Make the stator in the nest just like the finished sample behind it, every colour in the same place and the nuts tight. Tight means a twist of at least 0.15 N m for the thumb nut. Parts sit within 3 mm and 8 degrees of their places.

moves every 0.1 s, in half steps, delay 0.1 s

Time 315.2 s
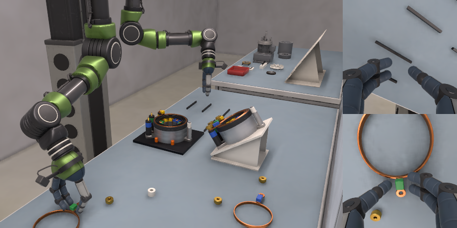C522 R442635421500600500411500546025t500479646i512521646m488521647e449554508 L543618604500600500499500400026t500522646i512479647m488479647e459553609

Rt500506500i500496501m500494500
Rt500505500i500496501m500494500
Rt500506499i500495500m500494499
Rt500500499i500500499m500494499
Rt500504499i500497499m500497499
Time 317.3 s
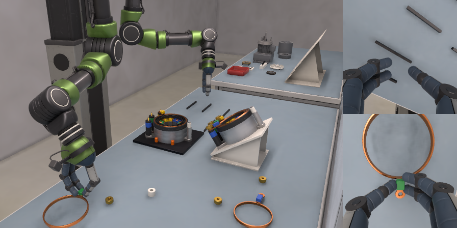C522 R449625427495600503407495536007t500488645i512512646m488512647e449553514 L543617604500600500499500400026t500522646i512479647m488479647e459553609

R610464606519444518500
R613466612521442517500
R611466616521442517500
R608464619520444515500
R603464625520444515500
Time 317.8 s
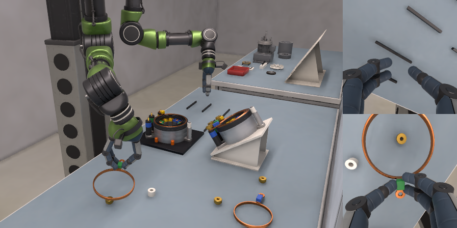C522 R472618449479597511402479496007t500488645i512512646m488512647e442551524 L544618604500600500499500400026t500522646i512479647m488479647e459553609

R598462629520444512500
R592462634517446512500
R583460639515448509500
R574460643512450506500
R563460649510450503500
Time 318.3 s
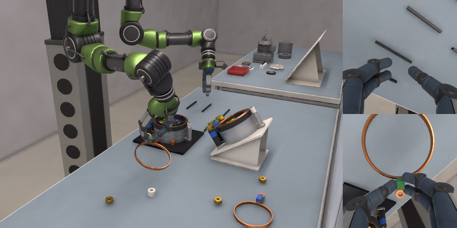C522 R491610476465593510414472457007t500488645i512512646m488512647e431551519 L544618604500600500499500400026t500522646i512479647m488479647e459553609

R554460654507450499500
R542464658505452493500
R529468661504452489500
R507480663504454479500
R485494661503456469500
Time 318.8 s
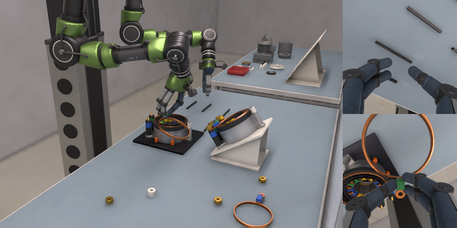C522 R501603507465594500434475429007t500488645i512512646m488512647e424551508 L544618604500600500499500400026t500522646i512479647m488479647e459553609

R459512648506460459500
R437524627509464454500
R434532594512470457500
R441536560513478464500
R462532533510488477500
